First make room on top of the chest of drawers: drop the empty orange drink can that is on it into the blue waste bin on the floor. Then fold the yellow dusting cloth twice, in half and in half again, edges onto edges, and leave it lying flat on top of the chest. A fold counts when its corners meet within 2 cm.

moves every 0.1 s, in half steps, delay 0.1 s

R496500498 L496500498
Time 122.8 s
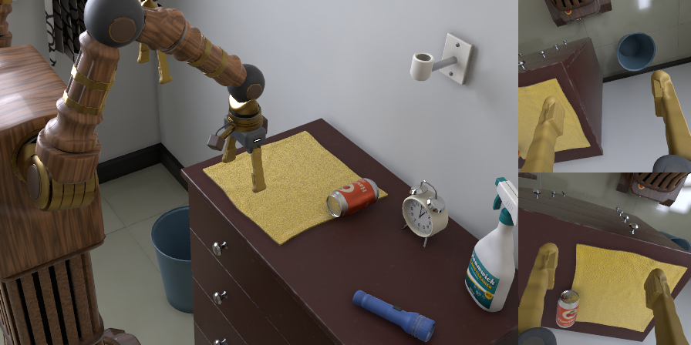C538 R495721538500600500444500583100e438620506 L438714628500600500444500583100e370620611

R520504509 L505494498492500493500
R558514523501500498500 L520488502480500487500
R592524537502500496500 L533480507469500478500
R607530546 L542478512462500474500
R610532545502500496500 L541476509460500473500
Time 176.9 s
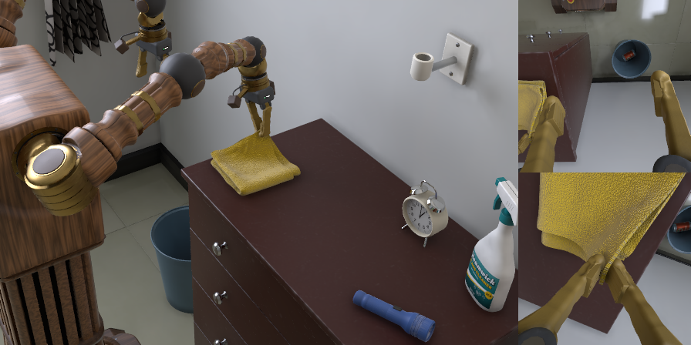C538 R506749616517598485443521579003e458675557 L439724631500600499427501568100e367644653

hold
hold
hold
hold
hold
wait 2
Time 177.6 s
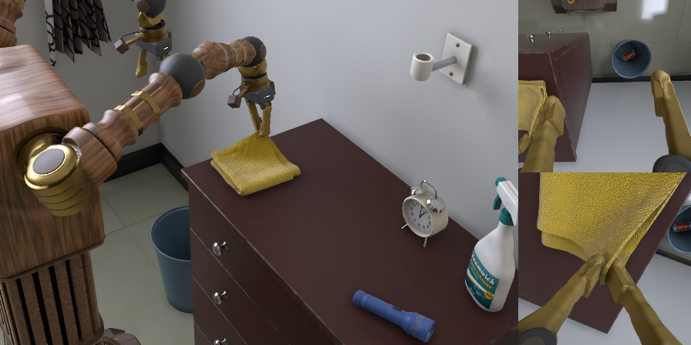C538 R506749616517598485443521579003e458675557 L439724631500600499427501568100e367644653

hold
hold
hold
hold
hold
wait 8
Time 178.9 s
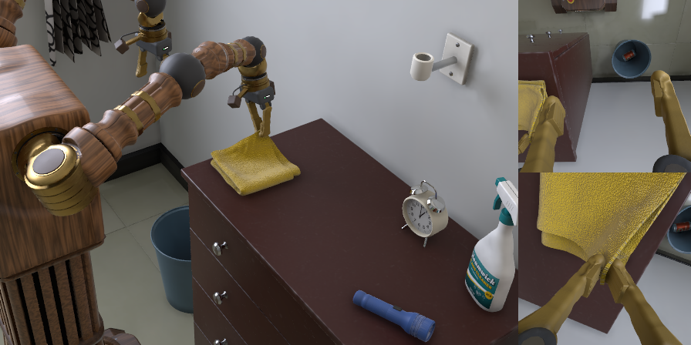C538 R506749616517598485443521579003e458675557 L439724631500600499427501568100e367644653

hold
hold
hold
hold
hold
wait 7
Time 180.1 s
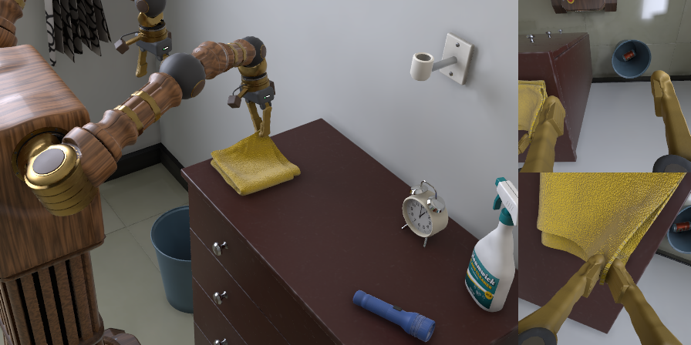C538 R506749616517598485443521579003e458675557 L439724631500600499427501568100e367644653

hold
hold
hold
hold
hold
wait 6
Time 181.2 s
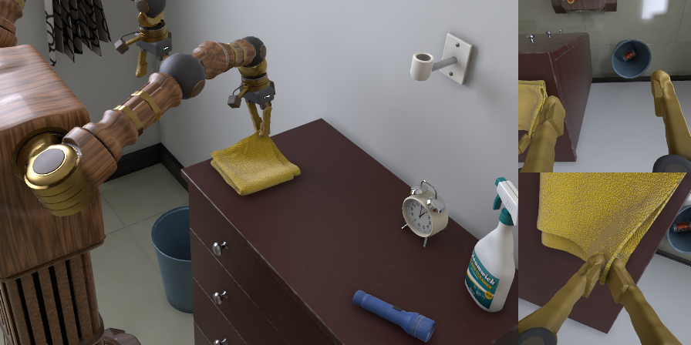C538 R506749616517598485443521579003e458675557 L439724631500600499427501568100e367644653

hold
hold
hold
hold
hold
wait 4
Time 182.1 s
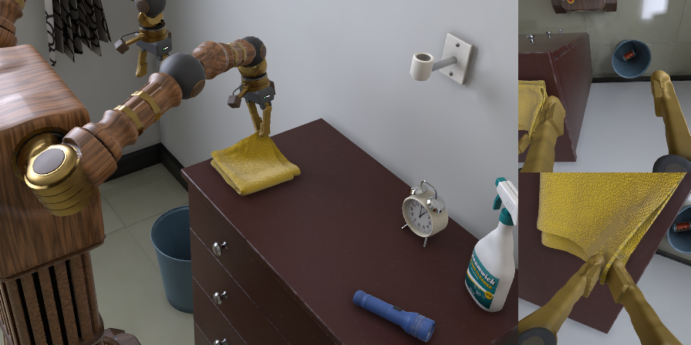C538 R506749616517598485443521579003e458675557 L439724631500600499427501568100e367644653

hold
hold
hold
hold
hold
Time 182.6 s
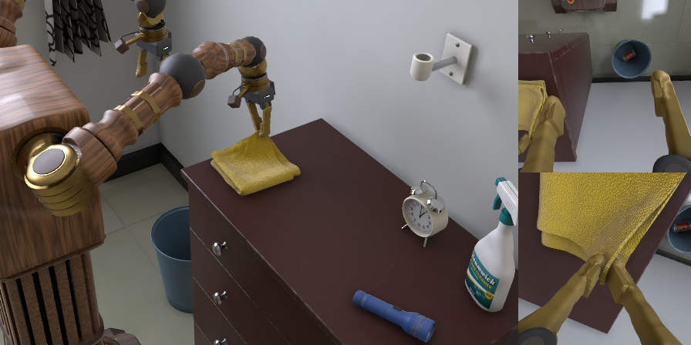C538 R506749616517598485443521579003e458675557 L439724631500600499427501568100e367644653

hold
hold
hold
hold
hold
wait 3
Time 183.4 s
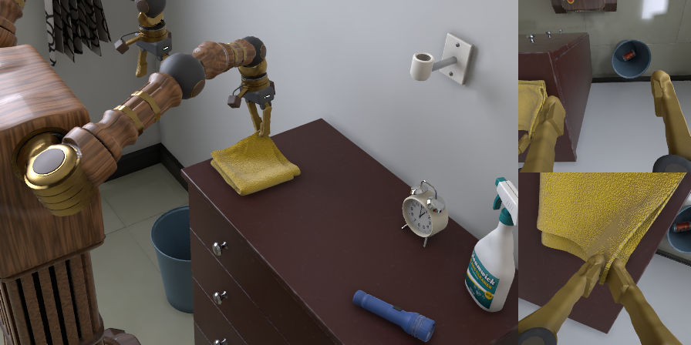C538 R506749616517598485443521579003e458675557 L439724631500600499427501568100e367644653

hold
hold
hold
hold
hold
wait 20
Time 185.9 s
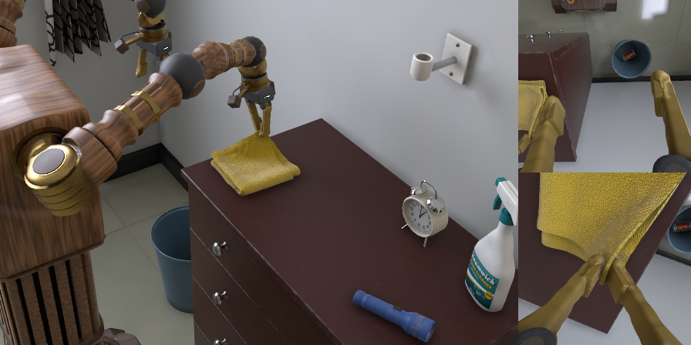C538 R506749616517598485443521579003e458675557 L439724631500600499427501568100e367644653

hold
hold
hold
hold
R497502469495506504500
R503508454494514506500
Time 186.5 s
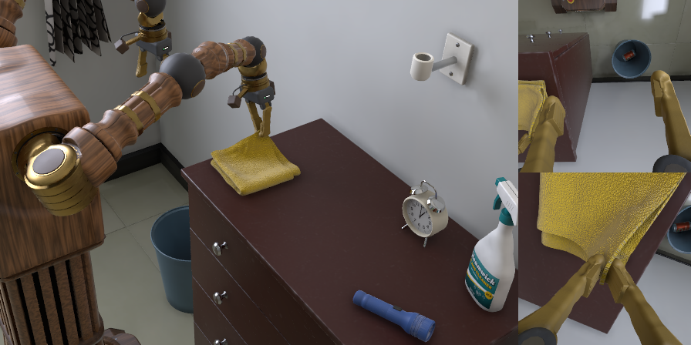C538 R506749616516598485444522580003e459675557 L439724631500600499427501568100e367644653

R505524457497514505500
R500540475501510498500
R495550497504504493500
R492548514508502486500
R489542519509500484500
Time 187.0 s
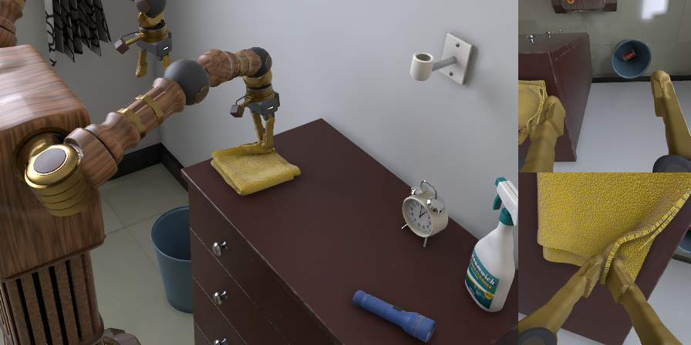C538 R508757614516597484450522584003e460679557 L439724631500600499427501568100e367644653

R489534519509500484500
R488522509
hold
R492500493504500497500
hold
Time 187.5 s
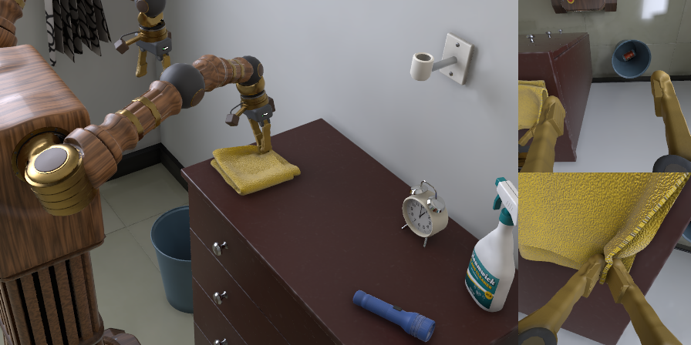C538 R508762618522597487451522584003e458682560 L439724631500600499427501568100e367644653

hold
hold
hold
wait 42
R492498489500500500517
hold
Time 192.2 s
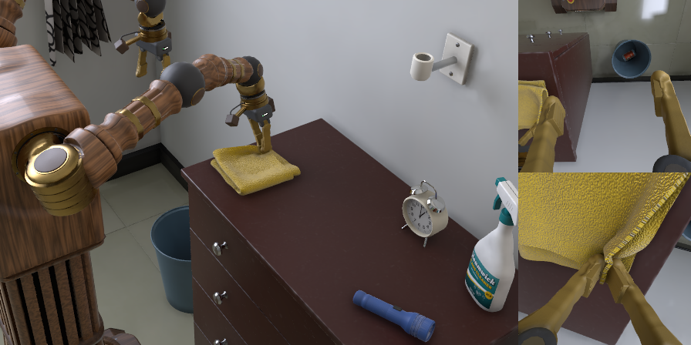C538 R508762618522597488451521585007e458681559 L439724631500600499427501568100e367644653

hold
hold
R490494490
R491476491
R490452490500498500520
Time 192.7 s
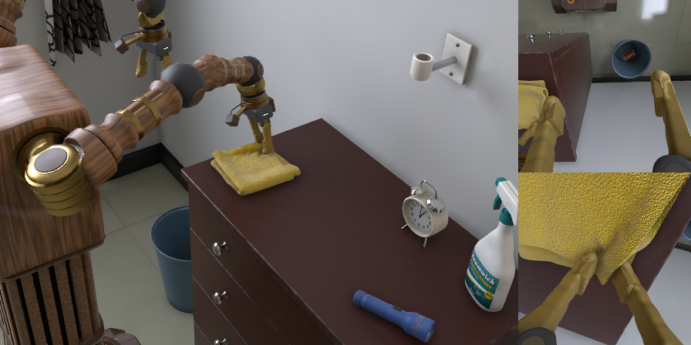C538 R508762618522597488451521585020e458681559 L439724631500600499427501568100e367644653

R479436488501498503500
R459434487500498509500
R428446485497500519500
R407460487494498527500e503508499
R418476487495498525500e504520502
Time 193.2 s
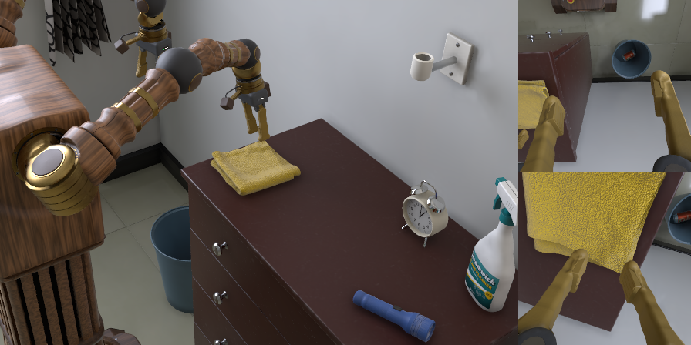C538 R499749617514598488449518584039e457670557 L439724631500600499427501568100e367644653

R449488488e508536507
hold
hold
hold
hold
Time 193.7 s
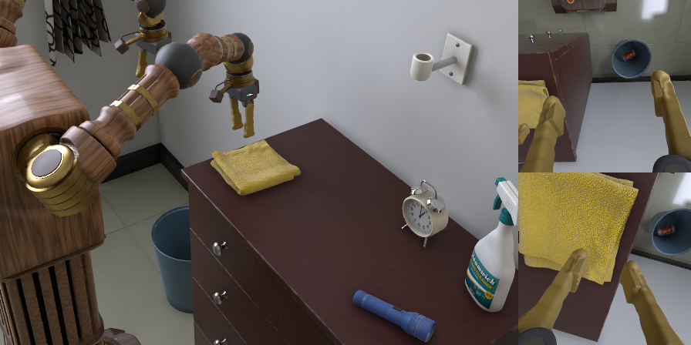C538 R493748617507599487447515584039e457668556 L439724631500600499427501568100e367644653

hold
hold
R497500494
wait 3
L496498498500500500460
L496498498500500500460
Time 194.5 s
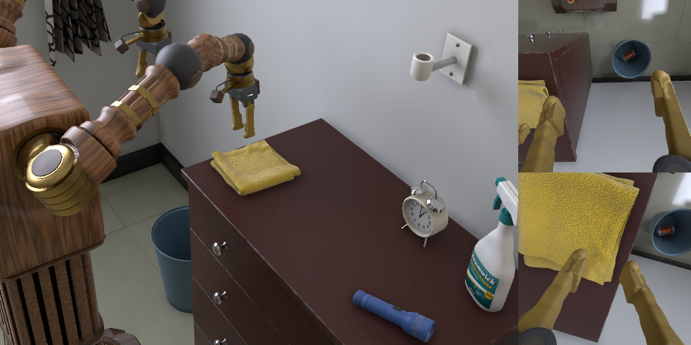C538 R494748617507599486447515584039e457669556 L439724631500600499427501568100e367644653

L496498498500500500460
L498498499500500500460
L499498497500500500460
L497500496500500500464
L497500496
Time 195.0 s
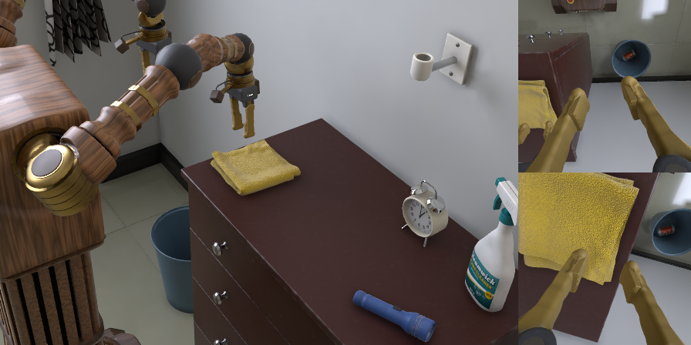C538 R494748617507599487447515584039e457669556 L439724631500600499427501568022e367644653

hold
hold
hold
R498542492492498493493
R499582493485496490500 L496498498
R498598492485496490500
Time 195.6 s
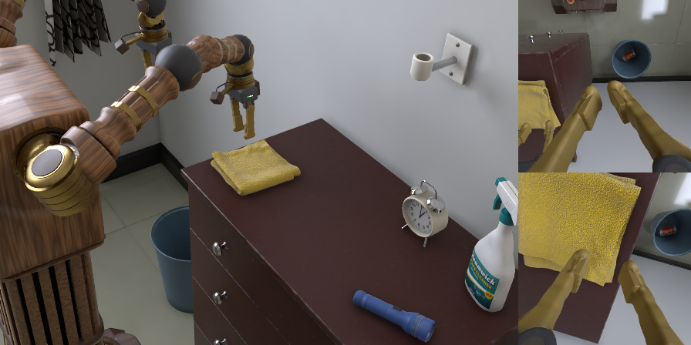C538 R494754617510598483447520583033e456674559 L439724631500600499427501568010e367644653

R496574491492498493495
R496536486
R498510483501498498495
R500496484
R500492484500500500491
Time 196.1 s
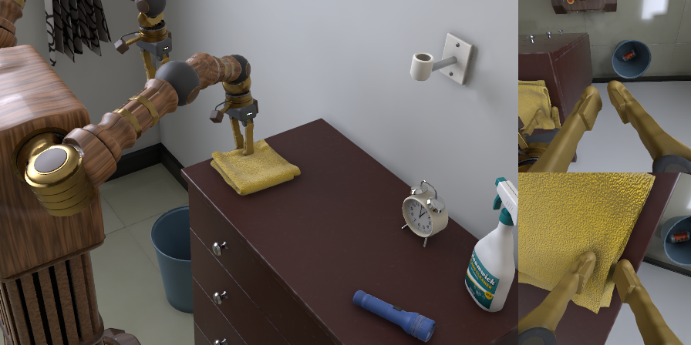C538 R495763616513597480447524581023e456681561 L439724631500600499427501568010e367644653

R497492485500500500500
R497492485500500500495
R496492486
R499494486501500498496
hold
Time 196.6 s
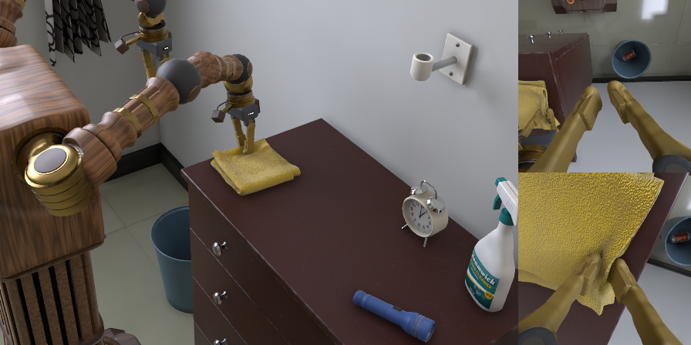C538 R496762615512597479447524581006e456679560 L439724631500600499427501568010e367644653

R497496485
hold
hold
R496498491500500500496
R495498493
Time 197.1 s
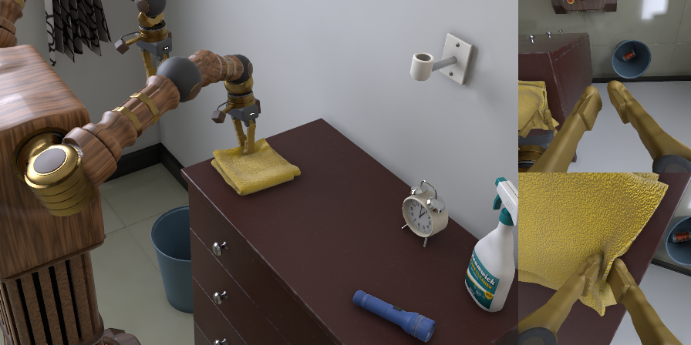C538 R496762615513597480447524581005e457678560 L439724631500600499427501568010e367644653

hold
hold
hold
R494494490
R497482485
R502466480502500501500
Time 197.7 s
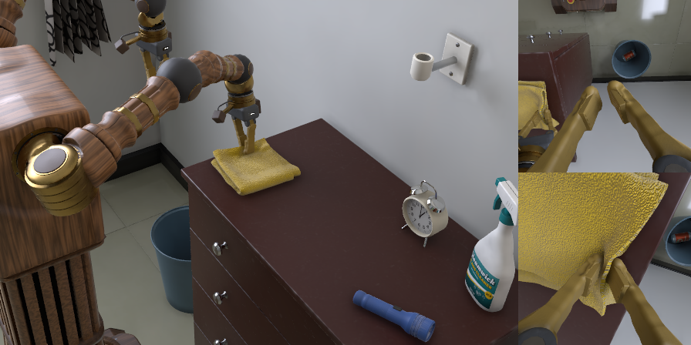C538 R496762615512597479447524581005e457679560 L439724631500600499427501568010e367644653

R505454475504500502500
R506452476
R502466480
hold
hold
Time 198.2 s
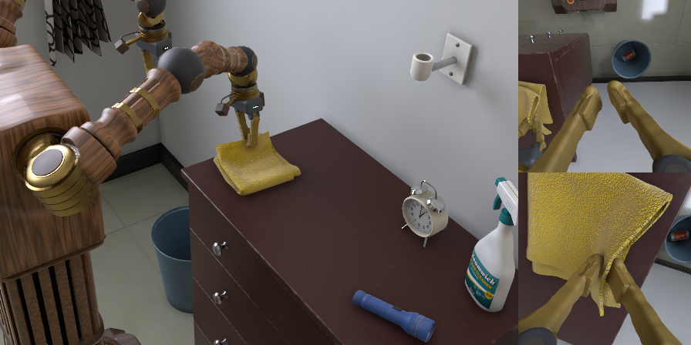C538 R498754611512597481447522582005e458670556 L439724631500600499427501568010e367644653

hold
hold
R492510498
R489524503502500501500
R486534508
R486534508504500500515
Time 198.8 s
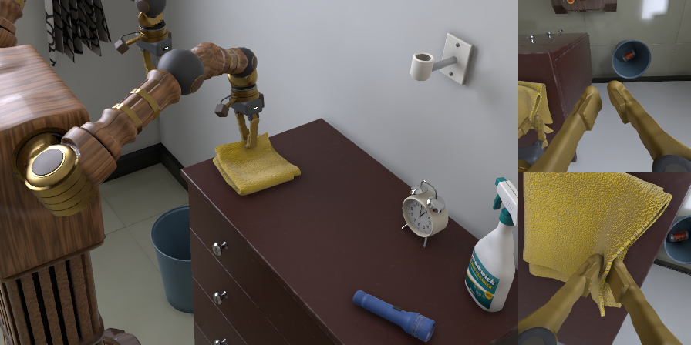C538 R497757613511598481447522582005e458673557 L439724631500600499427501568010e367644653

R489524503503500499512
hold
R494502494
hold
hold
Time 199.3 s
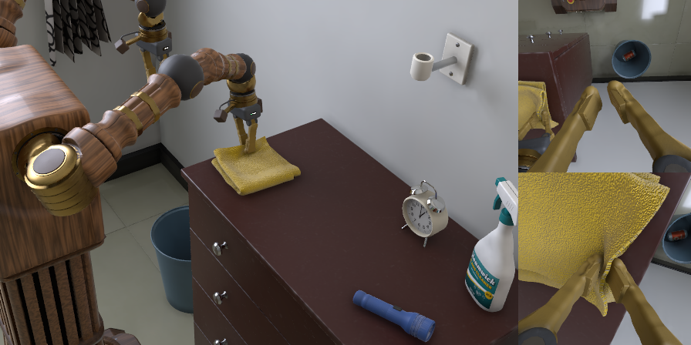C538 R497761614511598482447521582005e458676558 L439724631500600499427501568010e367644653

hold
hold
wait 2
R493496492500498500483
hold
hold
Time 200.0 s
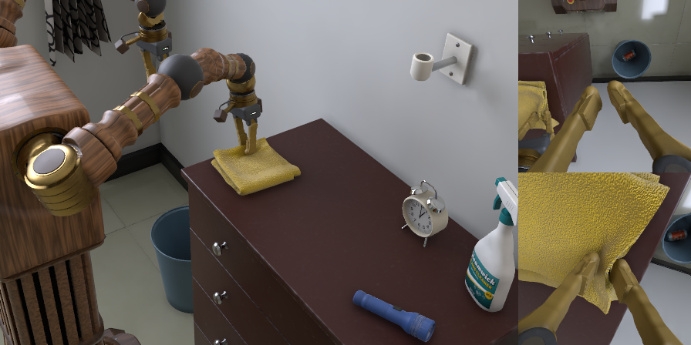C538 R496761614511598482446521582005e458676558 L439724631500600499427501568010e367644653

R495498493
R496496491
R498486487
R501472482
R503462479499500497500
R504460480
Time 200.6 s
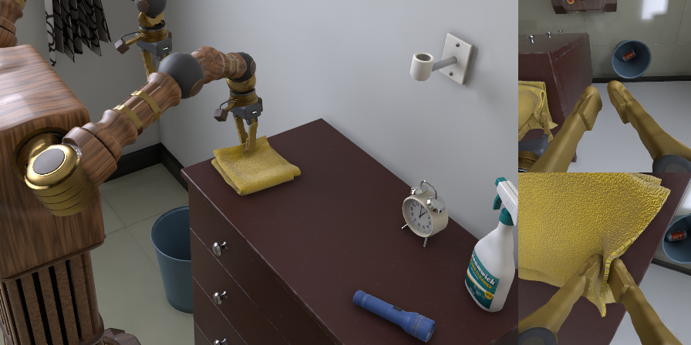C538 R497758613511598482446521582004e458672557 L439724631500600499427501568010e367644653

R500472484
R498484487498500499500
hold
hold
R496498495
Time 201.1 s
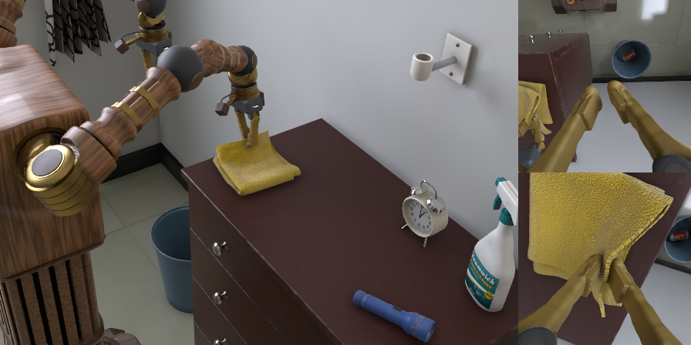C538 R498754611512598481446522581004e458670556 L439724631500600499427501568010e367644653

hold
hold
hold
R491510500
R488524505502500501500
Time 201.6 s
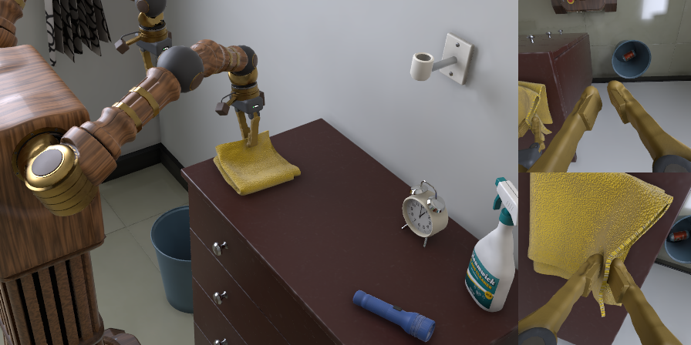C538 R498754612512598481446522581004e458670556 L439724631500600499427501568010e367644653

R484534509
R485534510504500502521
R486524504
R492510498503500499500
hold
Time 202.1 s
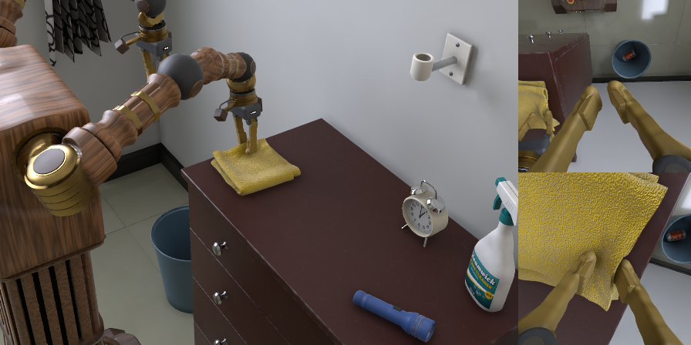C538 R496761614510598482446521582025e457676559 L439724631500600499427501568010e367644653

R494494494
R492480498
R487464502500500500515
R478448506504500502500e502522505
R470444509507500504500 Le524520506
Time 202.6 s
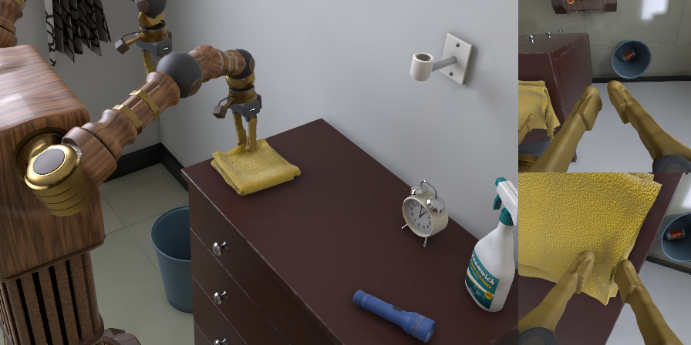C538 R495756616510598483446520582038e456674559 L439724631500600499427501568010e367644653

R475458504
R483478498
hold
hold
hold
hold
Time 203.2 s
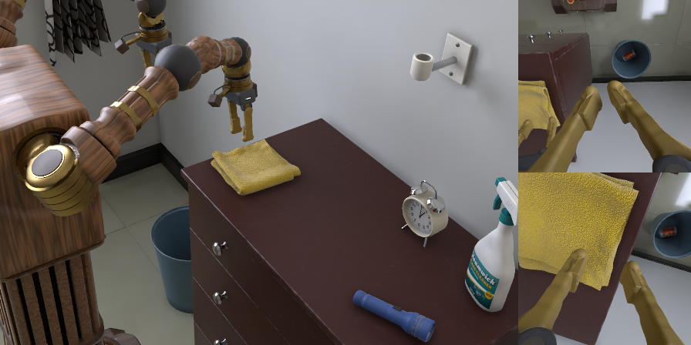C538 R493751617509599485446517582040e456670557 L439724631500600499427501568010e367645653

hold
R491538491495500497500
R488572489492500493500
R486582488
R490560490496500495500
R495530488497500496500
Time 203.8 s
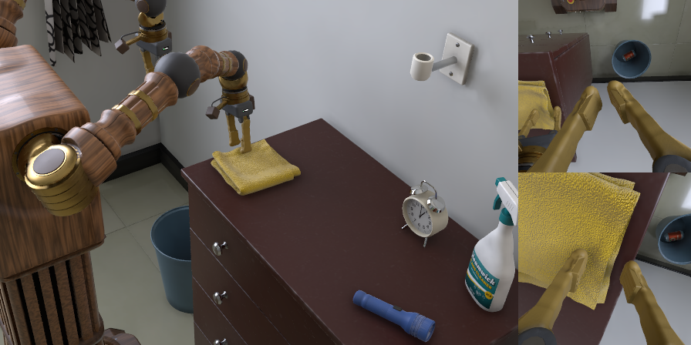C538 R492763617511598481447522582040e456677560 L439724631500600499427501568010e367645653

R498510487496500495495
R498502487496498495500
R498498487493498496493
R498498487493500496500
R498498487495500497494
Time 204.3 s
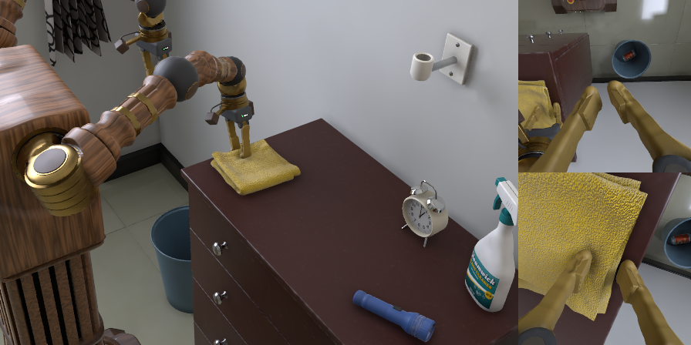C538 R492764616514596477447527580031e454680562 L439724631500600499427501568010e367645653

R498496487505500503500
R497492489516500509497
R499488490526500515500
R498488492531500519500
R497486494534500521500
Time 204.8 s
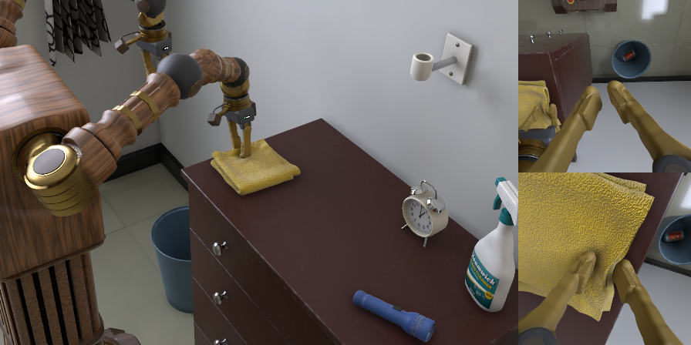C538 R493763615508599488446515583023e459673557 L439724631500600499427501568010e367645653

R497488494532500520497
R499490493524500515500
R499494493513500509495
R499496493
R499498490502500501495
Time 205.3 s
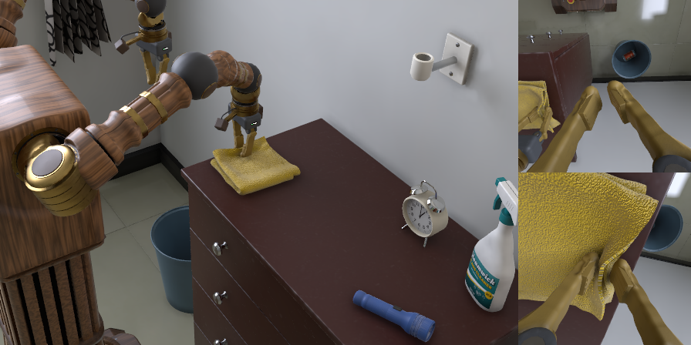C538 R493762614498600503445496584015e465669549 L439724631500600499427501568010e367645653

R499498490502500501500
R500498488
R499498493502500501500
hold
hold
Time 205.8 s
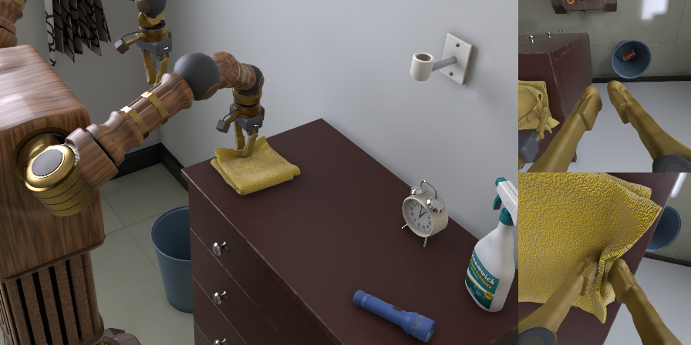C538 R494762613497600504445495584011e467669547 L439724631500600499427501568010e367645653

R496498495500500500494
R496498495501500498494
hold
hold
R496496495500500500500
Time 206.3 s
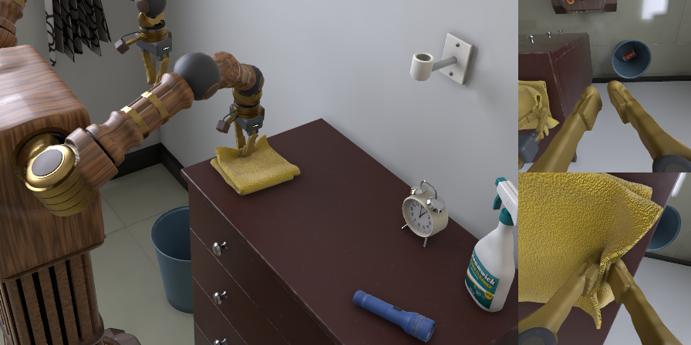C538 R494762613497600504445495584006e467668547 L439724631500600499427501568010e367645653

hold
R497494496
R499484493494500494500
R501470489487500491500
R502458488480500487500
R501454487478500486500
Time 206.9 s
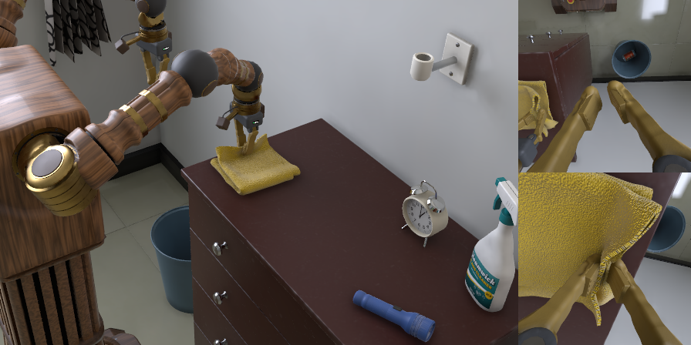C538 R495759612500600500445500584006e465667548 L439724631500600499427501568010e367645653

R500468488
R498482492492500493500
hold
hold
hold
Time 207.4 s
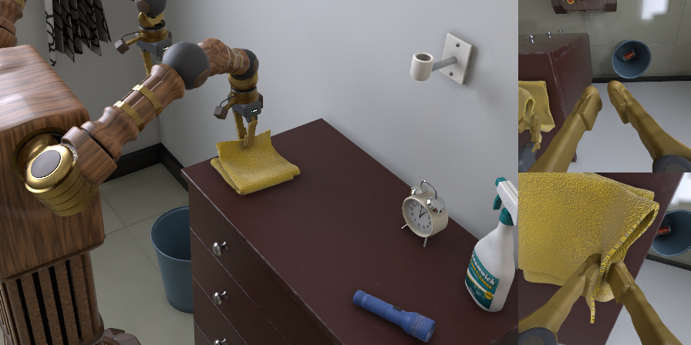C538 R495754611505600492446510583006e461665551 L439724631500600499427501568010e367645653

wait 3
R507468479496500498500e515526502
R520440461493500496500
R531420444492500493500
R536420435
R540430428
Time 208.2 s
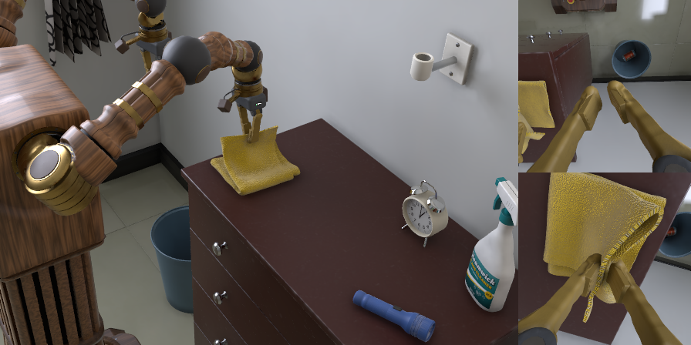C538 R499745605507599488446514583006e462660547 L439724631500600499427501568010e367645653

R544440421
R547456414501500503500
R548470412503500504500
R548484412504500505500
R545496419507500504500e548524451
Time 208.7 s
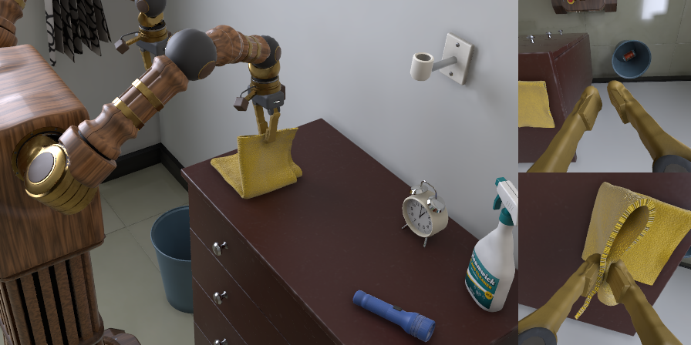C538 R509735589506599489446512583006e465650534 L439724631500600499427501568010e367645653

R531502440
R513506464
R488502505496500498500
R466498541491500495500
R450504566487500491500
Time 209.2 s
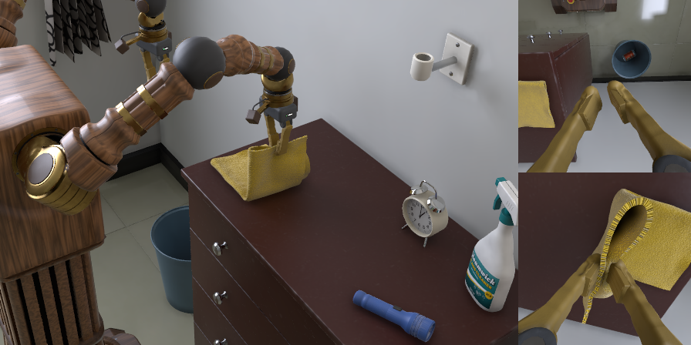C538 R513736582506599491446511583006e468649527 L439724631500600499427501568010e367645653

R441512577485500490500
R440528579487500491500
R444538576
R448554569
R454560559
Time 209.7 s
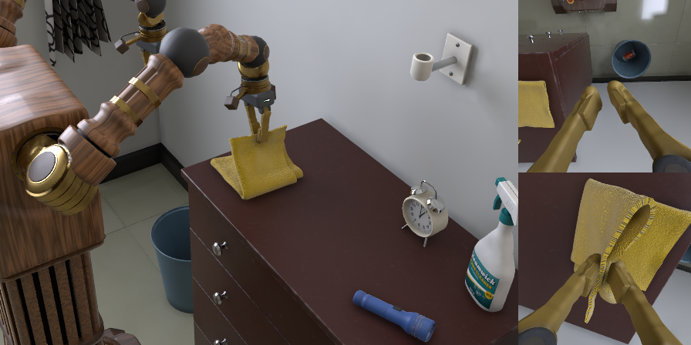C538 R503740597511598483446520582006e462653542 L439724631500600499427501568010e367645653

R465548538
hold
R492506502
hold
hold
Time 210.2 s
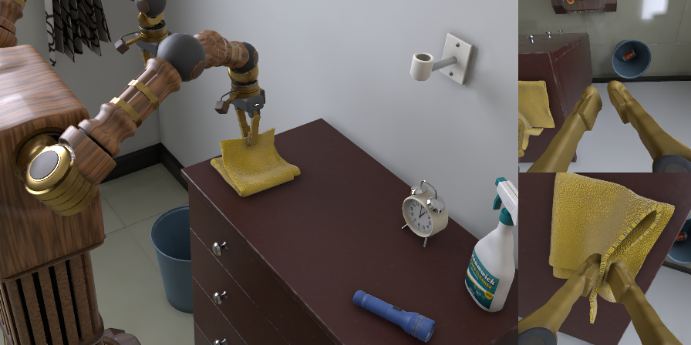C538 R498748604511598483446520582006e459660550 L439724631500600499427501568010e367645653

hold
hold
hold
R511470481504500502500e525522491
R524444465507500504500e533504470
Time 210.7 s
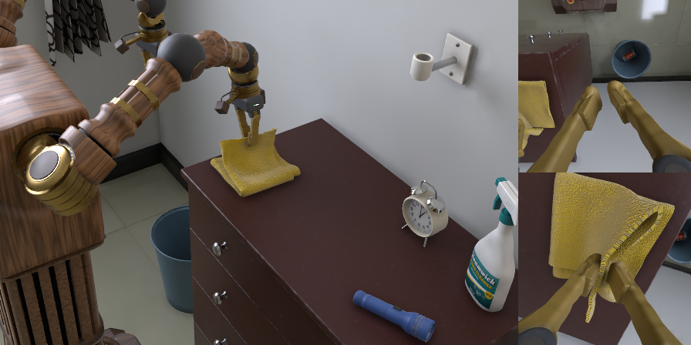C538 R498747604510598483446520582006e460659549 L439724631500600499427501568010e367645653

R540430444509500505500e541492452
R545438431507500504500e540494449
R550454422505500503500
R553468417505500503500
R554484415506500506500
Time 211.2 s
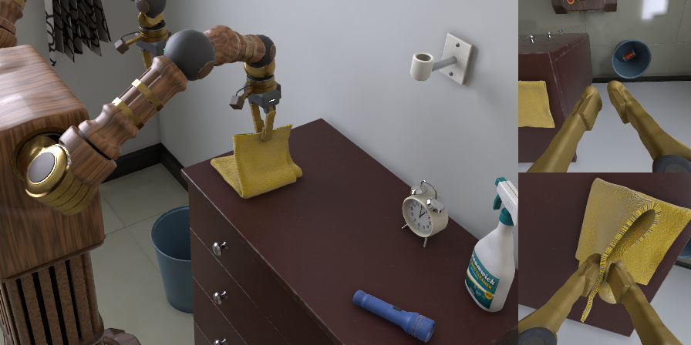C538 R508736591508599489446514583006e466650534 L439724631500600499427501568010e367645653

R548494421506500506500
R537504441505500503500
R520508463
R495506502496500498500
R471506536491500495500
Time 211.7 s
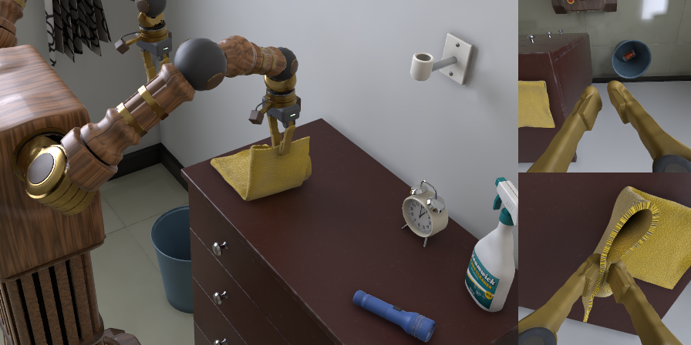C538 R516736580505600492445510583006e470649525 L439724631500600499427501568010e367645653

R453512563487500491500
R442520575485500490500
R442532575489500491500
R444544572e487584589
R452550562497500496500e495588575
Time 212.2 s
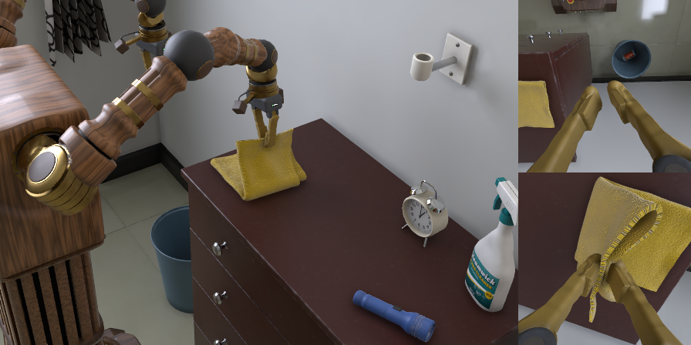C538 R507740594510598483446520582006e464653539 L439724631500600499427501568010e367645653

R459550550
R472534530
hold
R493504501
hold
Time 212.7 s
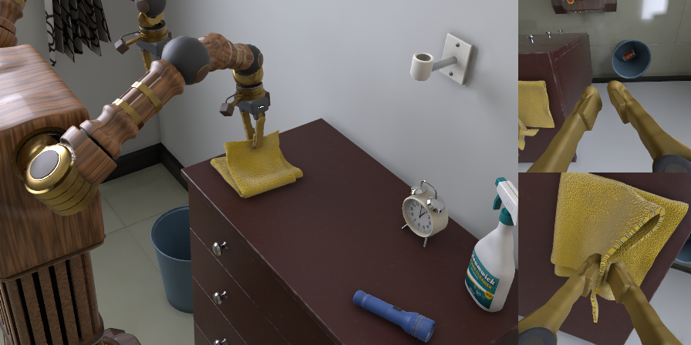C538 R501748602511598483446521582006e461661548 L439724631500600499427501568010e367645653

hold
R497498496500500500500
hold
hold
hold
